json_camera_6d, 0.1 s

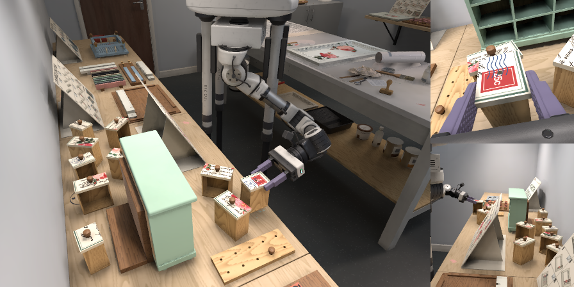R 139 110 890, -83 53 -18, -47 -50 73, 56. Base. Camera 718, 0 -83 -55
{"arm": {"position": [0.139, 0.110, 0.890], "rotation": [-0.294, -0.690, -0.661, -0.474, -0.496, 0.728], "gripper": 0.056}, "base": [0.000, 0.000, 0.000]}

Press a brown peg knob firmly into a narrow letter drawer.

{"arm": {"position": [0.139, 0.124, 0.899], "rotation": [-0.295, -0.700, -0.651, -0.465, -0.490, 0.737], "gripper": 0.046}, "base": [0.000, 0.000, 0.000]}
